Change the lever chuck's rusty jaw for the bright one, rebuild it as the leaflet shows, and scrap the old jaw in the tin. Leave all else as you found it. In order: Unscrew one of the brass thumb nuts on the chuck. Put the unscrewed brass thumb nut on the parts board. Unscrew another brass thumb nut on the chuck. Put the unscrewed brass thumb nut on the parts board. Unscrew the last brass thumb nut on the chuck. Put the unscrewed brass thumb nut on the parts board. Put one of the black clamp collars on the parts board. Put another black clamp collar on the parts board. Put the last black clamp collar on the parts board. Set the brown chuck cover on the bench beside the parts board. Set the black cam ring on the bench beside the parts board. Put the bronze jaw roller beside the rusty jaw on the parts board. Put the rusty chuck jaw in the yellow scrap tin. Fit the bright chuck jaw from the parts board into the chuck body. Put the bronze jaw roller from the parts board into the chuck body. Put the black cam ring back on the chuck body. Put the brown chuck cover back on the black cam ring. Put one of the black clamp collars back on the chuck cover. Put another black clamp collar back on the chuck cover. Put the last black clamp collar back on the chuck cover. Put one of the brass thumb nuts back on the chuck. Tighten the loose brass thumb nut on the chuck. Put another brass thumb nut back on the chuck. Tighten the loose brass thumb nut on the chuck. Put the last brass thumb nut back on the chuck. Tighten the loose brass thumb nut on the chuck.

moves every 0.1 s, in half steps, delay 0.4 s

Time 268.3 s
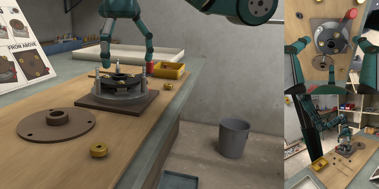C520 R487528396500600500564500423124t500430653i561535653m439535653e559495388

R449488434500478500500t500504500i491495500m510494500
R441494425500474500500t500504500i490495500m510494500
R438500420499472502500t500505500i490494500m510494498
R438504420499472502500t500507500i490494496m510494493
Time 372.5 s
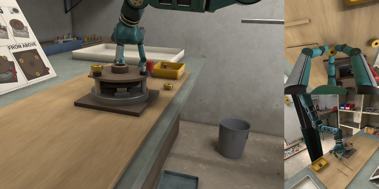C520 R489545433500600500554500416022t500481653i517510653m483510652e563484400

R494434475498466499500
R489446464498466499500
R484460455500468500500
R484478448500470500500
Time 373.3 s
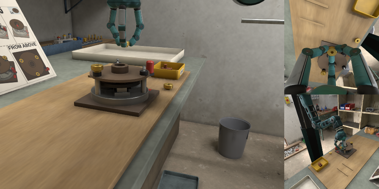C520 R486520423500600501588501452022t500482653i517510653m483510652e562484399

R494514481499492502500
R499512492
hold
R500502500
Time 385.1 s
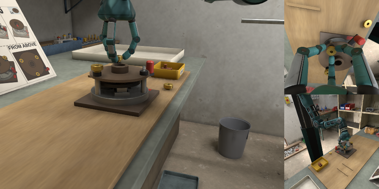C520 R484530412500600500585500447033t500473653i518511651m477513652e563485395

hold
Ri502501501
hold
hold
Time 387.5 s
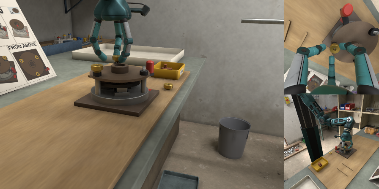C520 R481530413500600500467500405039t500473653i527515654m477513652e542473394

R499500504499374502500i505503502
R499502502499374502500i506503502
R496500499500384503500
R482498494500424503500i502501501
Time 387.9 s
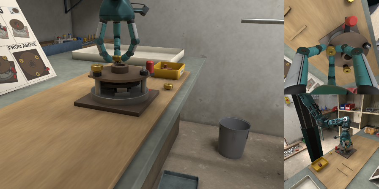C520 R484530412501600500543499410032t500473653i517510650m477513652e556482393

R472498491499476502500
R477500497500540500500
R489502504500588500500
R496502505500614500500i495497498
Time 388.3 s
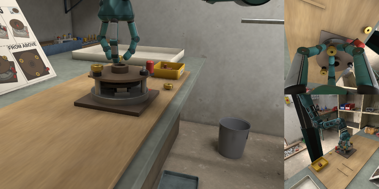C520 R483530412500600500592500461036t500473653i522513652m477513652e563485396

R500502503499620502500i494496498
R499502502502620501500i493496498
R496502505502620501500i491495498
R494500508502620501500
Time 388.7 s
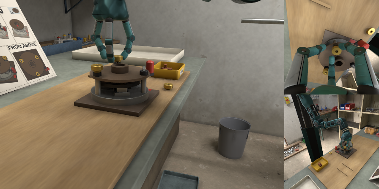C520 R480530412501600500574500433040t500473653i527516654m477513652e556482394

R494500511503608500500i490494497
R510500500501540498500i490494497
R524500488501462498500i489493496
R523500490500406500500i489494496
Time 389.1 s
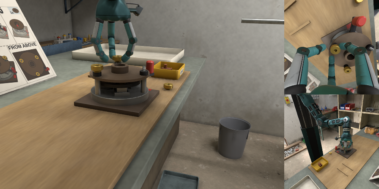C520 R481530413500600499501499400039t500473653i527516653m477513652e545475393

R512496501502384501500
R504498505502376501500i497498499
R502500504500374500500i499499500
R499500502500374500500i500500501
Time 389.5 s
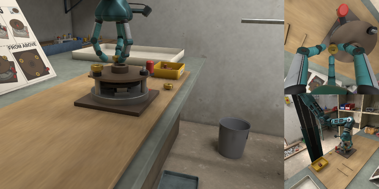C520 R483530411501600499501499400033t500473653i518511651m477513652e549478393

R494500501500382503500i502501501
R481498496500424503500i502501501
R472498491499476502500i502501500
R476498495500540500500i501501500
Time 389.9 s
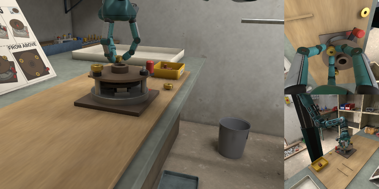C520 R484530412501600500570499429032t500473653i517510651m477513652e561484395

R489502502500588500500
R496502505500614500500i495497498
R499502502500620500500i493496498
R499502502502622501500
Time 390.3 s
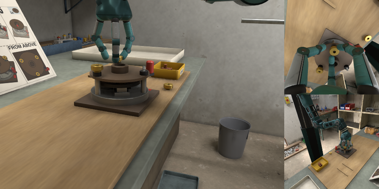C520 R481529411500600500593500463038t500473653i526515653m477513652e560484396

R495502504502622501500i491495497
R492502507503620500500i490494497
R496500509503608500500
R511500498503540500500i489494497
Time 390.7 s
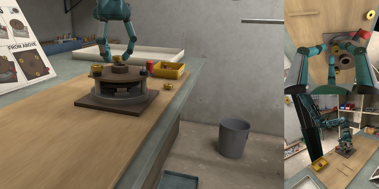C520 R481530413501600499542499409040t500473653i527516653m477513652e551479393

R525500487503462500500i489493496
R524500488501406498500i489494496
R513498500500384500500
R505498504500376500500i498499500
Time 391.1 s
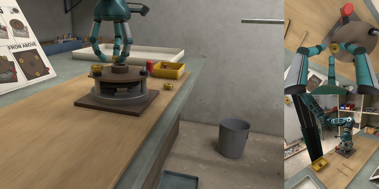C520 R481530413500600499468499405039t500473653i526515653m477513652e542473394

R502500504502374501500i500500501
R499502504502374501500i501501501
R496502502499382502500i502501501
R482500497500424503500i503501501
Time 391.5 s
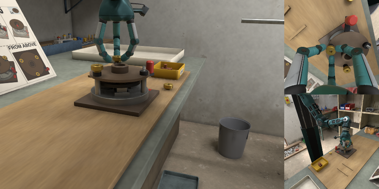C520 R484530411501600499533499406031t500473653i517510650m477513652e556482393

R470498493500476503500i502501500
R475500496500540500500i501501500
R489502502498588499500
R496502505500614500500i495497498
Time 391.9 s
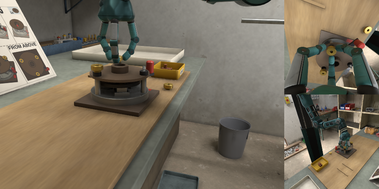C520 R483530412501600500592499462033t500473653i519511652m477513652e563485396

R499502502500620500500i494496498
R499500502502620501500i493496498
R496500505502620501500i492495498
R494500508503620500500i491495497
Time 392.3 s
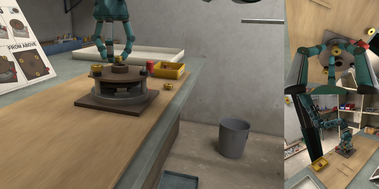C520 R480530412501600500574499433039t500473653i527515654m477513652e557482394

R494498511503606500500i491495497
R510498500503532500500i490494497
R525498487503450500500i489494497
R527498488501402498500
